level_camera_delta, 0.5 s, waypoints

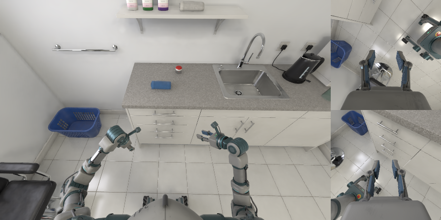R 213 689 387, -48 62 62, 79 0 61, 33. L -218 764 361, 5 97 23, 55 16 -82, 56. Base. Head 0 50. Camera 1688, 0 77 64, 100 0 0

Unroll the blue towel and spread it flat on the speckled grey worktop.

R510430490502472502500 L580410540487535506491 B500500500 E500500
